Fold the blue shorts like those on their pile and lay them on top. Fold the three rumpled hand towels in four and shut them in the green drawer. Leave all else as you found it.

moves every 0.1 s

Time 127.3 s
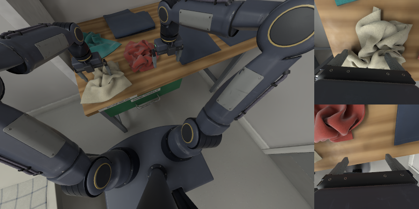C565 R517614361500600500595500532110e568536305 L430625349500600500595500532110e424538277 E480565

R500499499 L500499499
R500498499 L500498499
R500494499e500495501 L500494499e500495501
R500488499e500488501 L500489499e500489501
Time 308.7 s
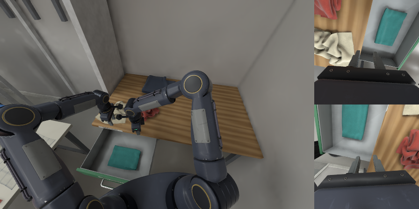C548 R476668346500600501489499599038e539566331 L431668364501600501494501400038e403573300 E488548

B549515428
B551515426
B552515424
B550515427
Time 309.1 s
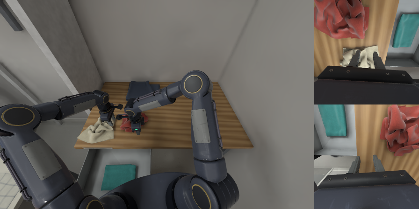C548 R476668346500600501489499599038e540566331 L431668363501600501494501400038e403573299 E488548

B544513436
B537511445
B530509456
B520507470
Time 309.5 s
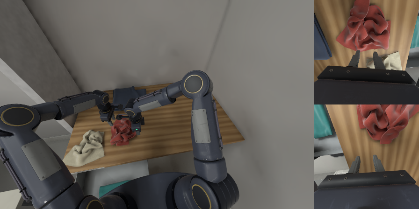C548 R476668345500600501489499599038e540566330 L431668363500600500494500400038e403573298 E488548

B510504485
hold
hold
hold
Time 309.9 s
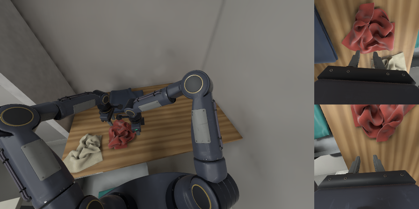C548 R476668345500600501489499599038e539566330 L431668363500600501494501400038e403573299 E488548

hold
hold
R501499499
hold
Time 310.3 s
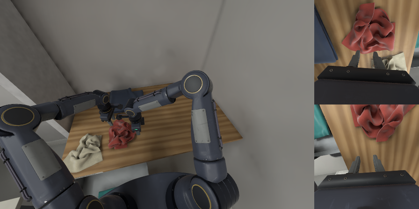C548 R476668345500600501489499599038e539566330 L431668363501600500494500400038e403573299 E488548

hold
hold
R502500500501497500500 L501500504500499500500
R504501500502492501500 L500501510500497500500
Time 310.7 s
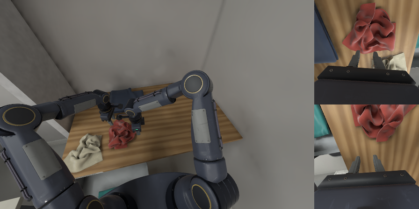C548 R476668345500600501486499599038e540566330 L431668364501600501495501400038e403573299 E488548

R505503501503488502500 L500502516500495500500
R505505502503485502500 L500503519500494500503
R505506503503484502500 L500504520500494500500
R505507503504483502500 L500506521500494501500
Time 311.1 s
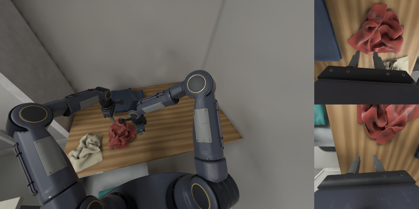C548 R478670347496600505465494593038e542566331 L431670373501600500504500400039e406578304 E488548

R504508503504483502500 L500508519500494501500
R504509502504484502503 L500508517500494500495
R503509502504484502500 L499509516500494500500
R502509502504484502500 L499509514501494500500
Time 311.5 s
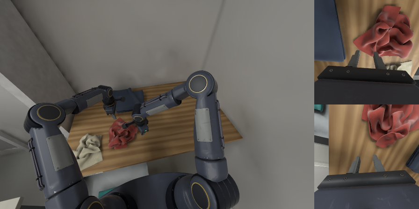C548 R479674348492599510444487582039e545567332 L431674380500600500512499401041e409584310 E488548

R501510503503483502500 L500510512501494500505
R500511503504483502496 L500511511500494500500
R498515504505485504500 L501516511500497500500
R497521505505486506500 L501522512500501500500
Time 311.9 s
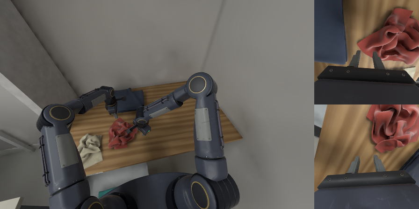C548 R479680350485598513428480566041e546571334 L430680385501600500518500402036e412590314 E488548

R496525506505488506506e501519511 L500527511500504501500
R495527507505490506500 L500529509501505501500
R494523505504492506500 L501526505501504500500
R495516503503495504500 L500518502
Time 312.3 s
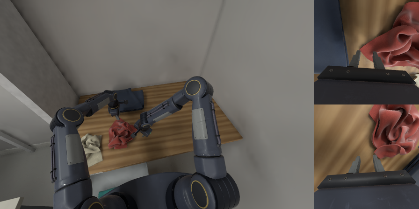C548 R476690353475595516421470554037e545578338 L431692389500600500513500401036e415600318 E488548

R497508501502497502500 L500509500500501500500
hold
L501499499
hold
R501500499501501501503
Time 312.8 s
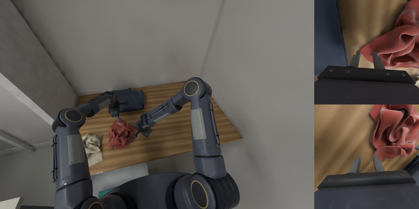C548 R476692353474595517421469552037e544579339 L430693389500600500512500401036e416602319 E488548

R500501499503502503500 L500500499
R498502498504504505497 L500501499
R498504497506506507500 L500502499
R498506496508507509495 L500502499
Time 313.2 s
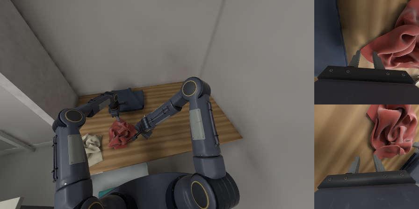C548 R475693353470593522425463554039e543578338 L430694389500600500512500401036e416602319 E488548

R497506496509508511500 L500502499
R495504498509509512500 L500502500
R494502500510509513500 L500502500
R494500501510508512500 L500503499
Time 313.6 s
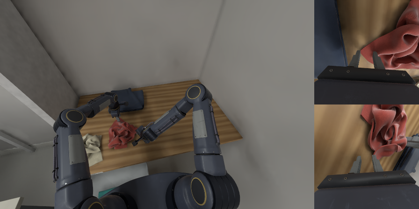C548 R473695352459582540440443556032e552593344 L430695389500600500512500401036e416603319 E488548

R492499502507506508500 L500504498
R491500503503503504503 L500506498
R491501505 L500506499
R491500507 L500506499
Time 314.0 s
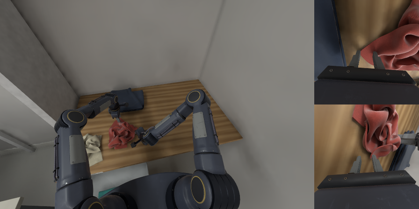C548 R470696354455576547448435556032e553601345 L430698389500600500512500401036e416605319 E488548

R492500508 L500504499
R493500508500499500496 L500503499
R493500508 L500503499
R494499509 L500503499
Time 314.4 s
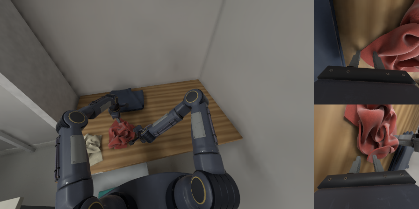C548 R467696357455576546447435555035e550600345 L430700389500600500512500401036e416606320 E488548

R495499508500500500506 L500502499
R497499506
L501502499
R499499500
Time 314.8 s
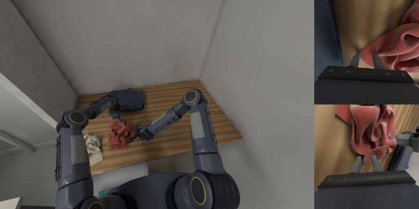C548 R465696360455576546447435555031e549600346 L430700389500600500512500401036e416606320 E488548

hold
hold
R501500499500500500494 L500502499500500500494
R501500499500500500489 L500502499500500500490
R501501498 L501502499501500500490
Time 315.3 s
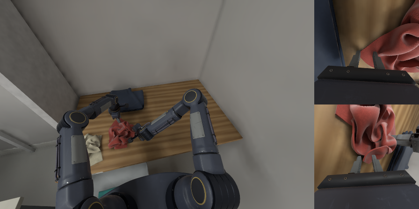C548 R465696360455576546447435555030e549600346 L430700389500600500512500401036e416607320 E488548

R501501498500500500484 L501502499501500500490
L500502499500500500490
R502500499500500500495 L500502499500500500490
R501500498 L500502498500500500490
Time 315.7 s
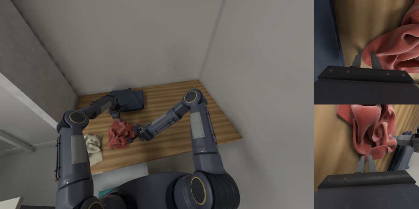C548 R465696360455576546447435555009e549600346 L430700389501600500512500401024e416607320 E488548

R501500498500500500497 L501502498500500500490
L501503499500500500492
R501501499 L501503499500500500492
R501501499
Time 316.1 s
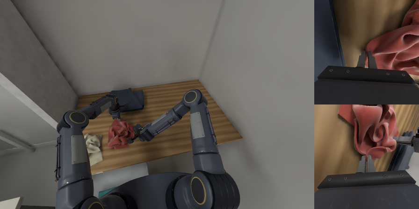C548 R465697360455576546447435555004e549601346 L430700390501600500512500401008e416607320 E488548

R501501499 L500503498500500500495
R501500499
hold
hold
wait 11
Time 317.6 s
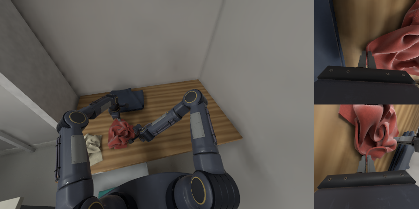C548 R466697360455576546447435555004e549601346 L430700389501600500512500401004e416607320 E488548

R501494500499503498500 L500497497500501501500
R502488500497506497500 L499490496500502501500
R502481501494508495500 L498480495500503500500e493489495
R503476503492511494500 L497472494500503500500
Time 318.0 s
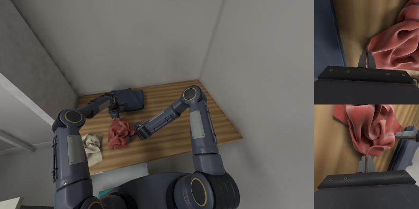C548 R466692360463581545450442564004e546594344 L429695388500600500509500400004e415603319 E488548

R503473503491512494500 L497469492500503500500
R504473502491513494500 L497469492500503500500
R503473501491512494500 L498470492500503500500
R503471501492512494500 L498468491501503500500
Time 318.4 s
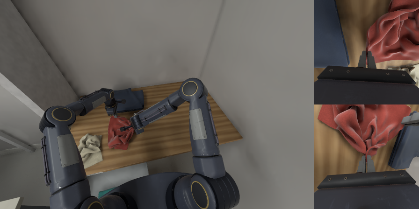C548 R468680361478589539458455579004e542580339 L428682385500600500505500400004e411594315 E488548

R504465501493512496500 L497461489504502500500
R504460501495511498500 L496456487506501500500
R505457502496511499500 L496454485506501500500
R505457503496511499500 L496455483506501500500e487468472
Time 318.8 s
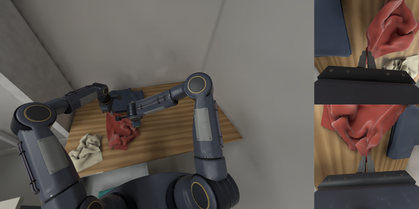C548 R469664362487592536471462588004e544571334 L426664380500600508503508400004e407579306 E488548

R505457502496512499500 L496456483506500500500
R506458501496511498500 L497457483506500500500
R506457501497511498500e505488491 L499456483507500500500
R506458501497510499500 L501456483507500500500
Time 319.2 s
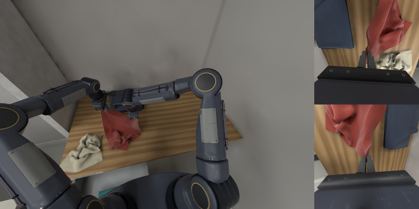C548 R471646363494594532484467593004e546564330 L425646373500598518503518402004e403565293 E488548

R507456503500507500500 L503455483508498501500
R506456504504502501500 L504455484510497501500
R506456504507499501500 L505455484511496501500
R506457504508498501500 L506455484510495502500
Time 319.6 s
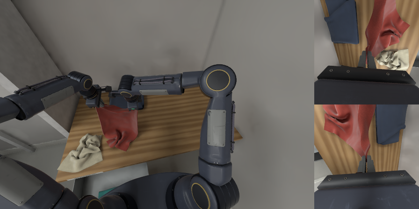C548 R473630365494593536488463592004e550557324 L426630367498595530507530405004e404553277 E488548

R506455505508497501500 L507454484511494502500
R506455505508497501500e511488486 L508455484511495501500
R508453505508498501500e513489486 L507454486511495501500
R510454505508498501500 L508454488511495501500
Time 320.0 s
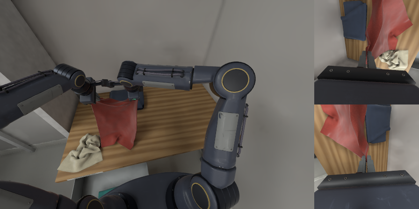C548 R476611367491588547485453587004e555551317 L428611361493590544513544411004e410543262 E488548

R512453505509498502500 L509453493512495502500
R513454504510498502500 L510454496511496502500
R517454504510499502500 L514453500511498502500
R522456504510500502500 L519456502511499502500
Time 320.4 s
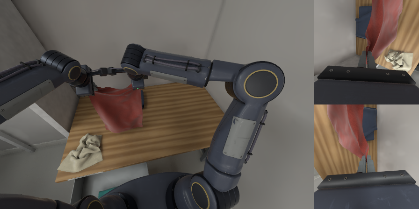C548 R482589370488580559484440578003e561545308 L433589360488580558516560421004e415539252 E488548

R526459505510500502500 L524458505511500502500
R527460505510500502500 L527460506510500502500
R523469504507500501500 L523469505508500502500
R517478503505500501500 L516478503506500502500
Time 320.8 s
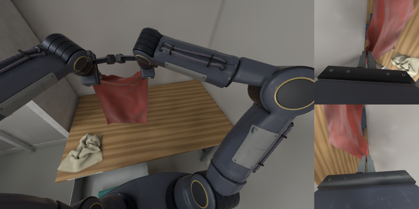C548 R491576372486572567486431571004e569541297 L442576362487573567515569429004e417538251 E488548

R509488501 L508488502
R503496499502500500500 L503496500
hold
hold
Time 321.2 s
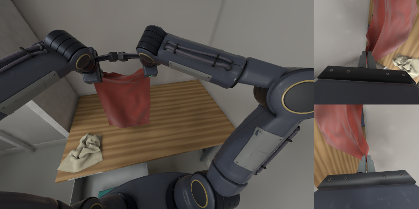C548 R494573372486570570486429569004e570540294 L444573363486571569515570431004e418538252 E488548

L500499498501500500500
hold
hold
hold
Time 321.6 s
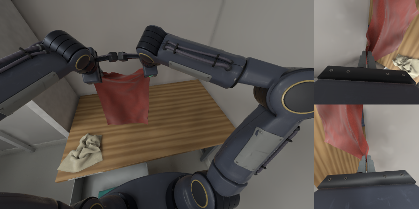C548 R494573372486570570486429569004e570540294 L444573362486571569515571431004e418538252 E488548

hold
hold
hold
hold
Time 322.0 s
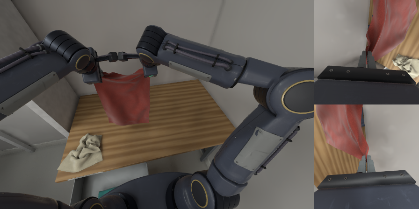C548 R494573372486570570486429569004e570540294 L444573362486571569515571431004e418538252 E488548

hold
hold
hold
hold
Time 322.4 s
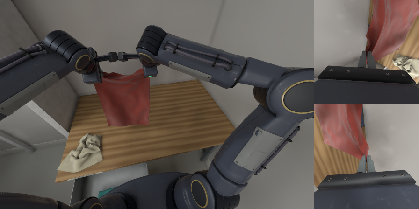C548 R494573372486570570486429569004e570540294 L444573362486571569515571431004e418538252 E488548

hold
hold
hold
hold
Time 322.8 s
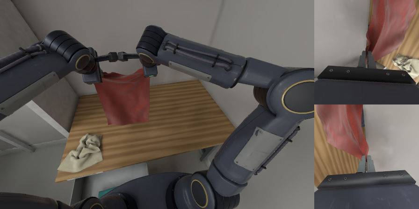C548 R494573372486570570486429569004e570540294 L444573362486571569515571431004e418538252 E488548

hold
hold
hold
hold
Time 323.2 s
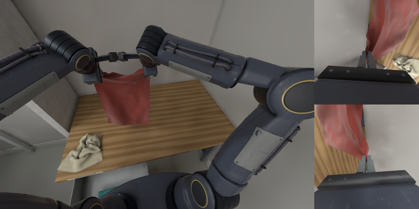C548 R494573372486570570486429569004e570540294 L444573362486571569515571431004e418538252 E488548

hold
hold
hold
hold
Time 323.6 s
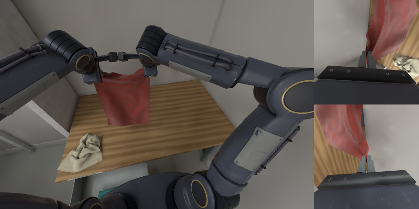C548 R494573372486570570486429569004e570540294 L444573362486571569515571431004e418538252 E488548

hold
hold
hold
hold
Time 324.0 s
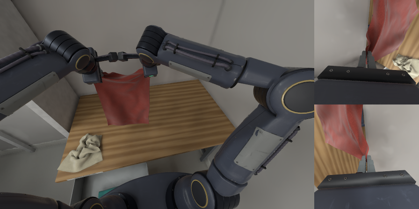C548 R494573372486570570486429569004e570540294 L444573362486571569515571431004e418538252 E488548

hold
hold
hold
hold
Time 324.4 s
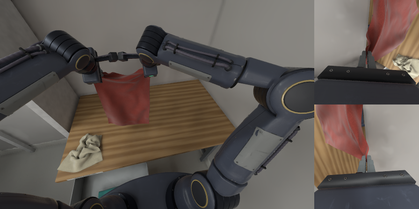C548 R494573372486570570486429569004e570540294 L444573362486571569515571431004e418538252 E488548

hold
hold
hold
hold
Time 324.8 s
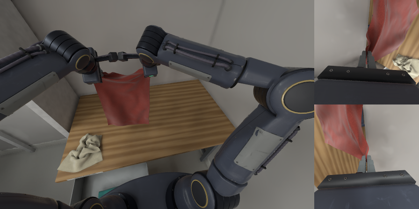C548 R494573372486570570486429569004e570540294 L444573362486571569515571431004e418538252 E488548

hold
hold
hold
hold
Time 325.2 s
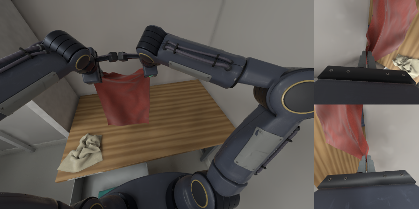C548 R494573372486570570486429569004e570540294 L444573362486571569515571431004e418538252 E488548

hold
hold
hold
hold
hold
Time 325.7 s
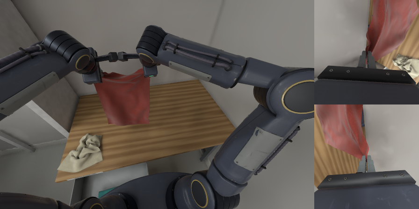C548 R494573372486570570486429569004e570540294 L444573362486571569515571431004e418538252 E488548

R506500501500501500500e503502503 L505500504500501500500
R513502505500503500500e505501500 L511502510500503500500
R521505509500505500500e507500496 L518504517500504500500e495506526
R525505511500506500500 L522504521501505500500
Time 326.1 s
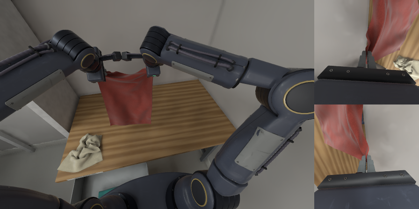C548 R498574374488570570488429570004e572540294 L448574367489571569512570430004e417539258 E488548

R528505511500506500500 L523505523501506500500
R528505512500506500500 L524505523501507500500
R527506512500506500500 L523505522501506501500
R527506512500506500500 L523505522501506501500
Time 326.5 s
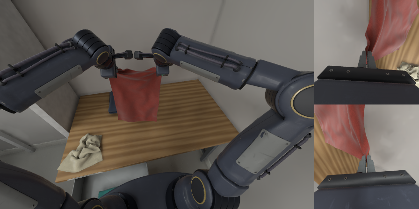C548 R510577380494571571495429570004e575540291 L458577376494571570506570429004e417542271 E488548

R527505512500506500500 L523505523501506500500
R527505512500506500500 L523505523501506500500
R527505512500506500500 L523505522501506500500
R527505511500506500500 L523505523501507500500
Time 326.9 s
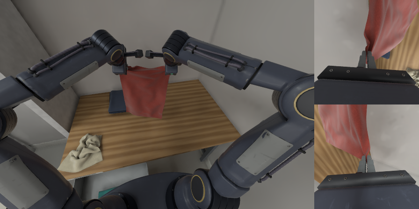C548 R519579384500571571500429571004e576540289 L467579385500571571501571429004e421546282 E488548

R527505511501506500500 L522505523500507500500
R527505512501506500500 L523506523500506500500
R527506512500506500500 L523506523501506500500
R525505511500506500500 L522505521501506500500
